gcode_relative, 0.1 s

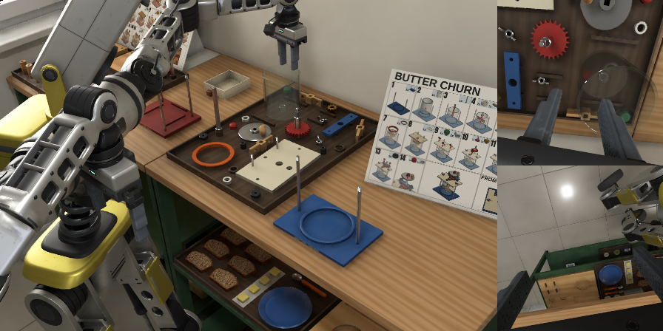R 250 -198 350, 0 0 -100, -91 41 0, 110. L 257 691 207, 0 0 -100, -85 52 0, 40. Base. Camera 756 -806 970, -33 75 -58, 93 35 -7

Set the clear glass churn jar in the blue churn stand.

T2 G91 G1 X0.9 Y4.5 Z-1.4 A-0.2 B0.0 C0.0 S40.0
